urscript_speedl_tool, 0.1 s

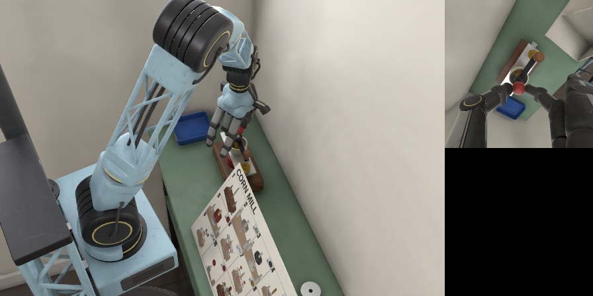R 41 1268 1135, 0 100 1, -65 1 -76, 21, tips 0 -24 176, 30 103 173, 0 21 178, -30 95 176. Camera 1482, 0 77 64, 100 1 0

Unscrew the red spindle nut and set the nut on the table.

speedl(in_tool([-0.060, 0.036, -0.075, 0.00, 0.00, 0.38]), a=5)
rq_move(244)
set_thumb([0.000, 0.000, 0.000])
set_index([0.000, 0.000, 0.000])
set_middle([0.000, 0.000, 0.000])
set_ring([0.000, 0.000, 0.000])
